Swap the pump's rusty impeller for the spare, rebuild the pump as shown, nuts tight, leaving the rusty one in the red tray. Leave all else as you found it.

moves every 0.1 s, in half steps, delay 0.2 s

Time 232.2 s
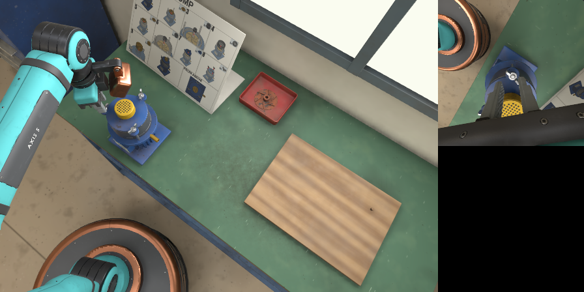C569 R426677349500600500480500598026

R592496431500450500500
R583518437500452500497
R563536450499458497500
R541536467499470497500
R521526482499482497500
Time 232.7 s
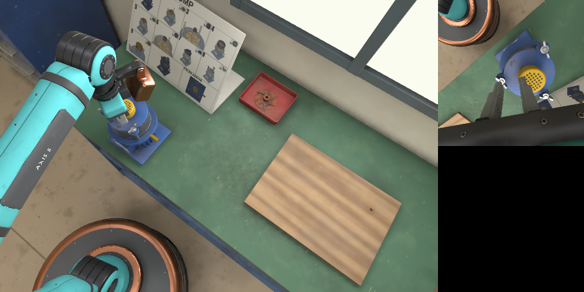C569 R443675337499600500447499585027

hold
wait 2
R498498499
hold
hold
R498516499
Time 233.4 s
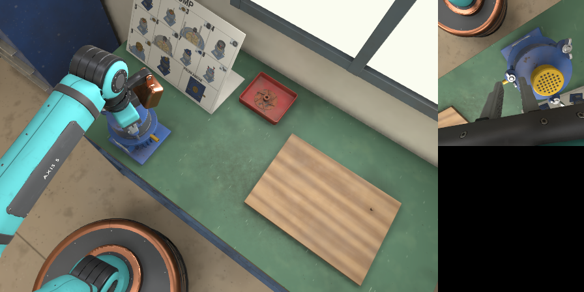C569 R446678335500600500440500580027

R498534499
R500542497
R500536497
R500522497
R498512499
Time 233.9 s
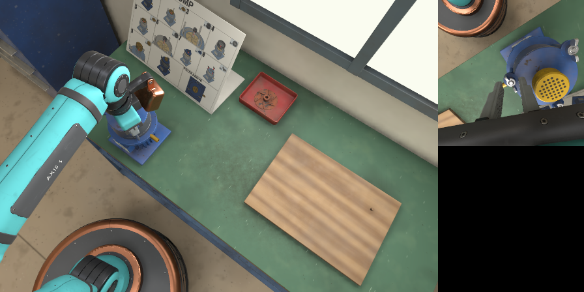C569 R446683335500600500440500580027

hold
hold
hold
R500498497500500500473
hold
hold
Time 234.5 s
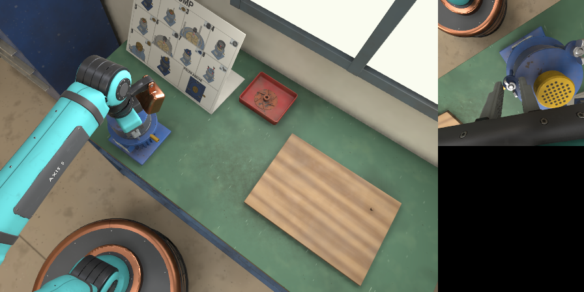C569 R446686335500600500440500580026

hold
R500498497500522500500
R500498497500564500500
R500498497500604500500
R499498497500628500500
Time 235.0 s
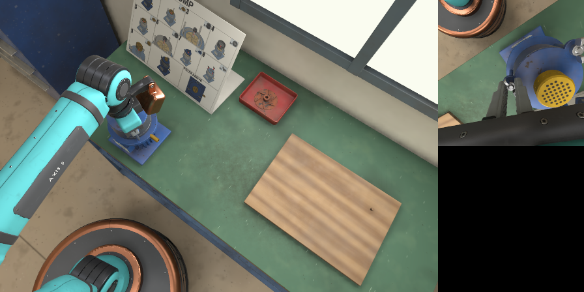C569 R446686335500600500445500583014

R501498498500636500500
R500498498500640500500
R500498496500640500500
R499498496498642500500
R500498496498618501500
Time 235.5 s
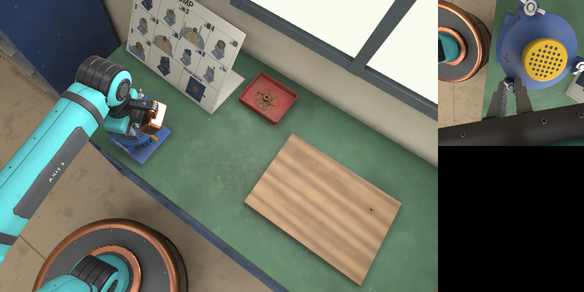C569 R446686335500600501537499593014

R500498496498578501500
hold
hold
hold
hold
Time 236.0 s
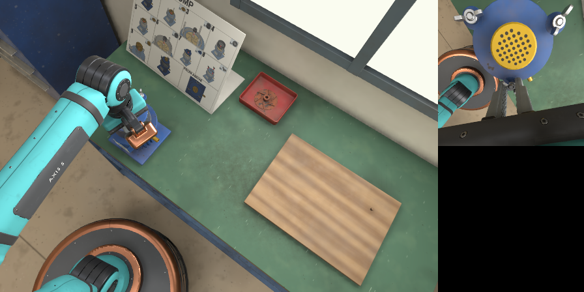C569 R446686335500600501577500564015

R500498497499508502515
R500498497499506502511
R500498497500506500500
hold
R498494499
